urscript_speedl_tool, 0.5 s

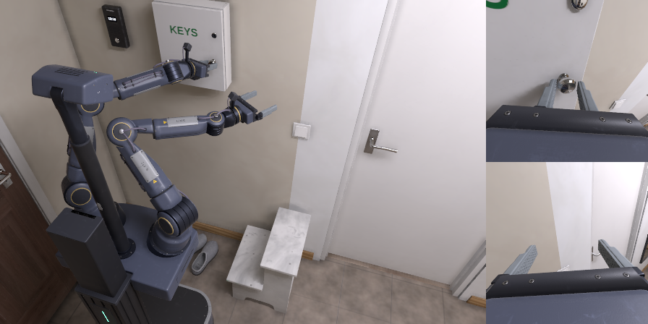R 76 791 1166, 80 -2 60, 60 0 -80, 110. L -138 761 1389, 56 27 78, 81 -1 -58, 36. Camera 2156, 0 69 72, 100 0 0

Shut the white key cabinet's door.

speedl(in_tool([-0.001, -0.005, 0.001, 0.00, 0.00, 0.00]), a=5) # right
rq_move(1) # right
speedl(in_tool([0.000, 0.000, 0.000, -0.01, 0.00, 0.00]), a=5) # left
rq_move(115) # left
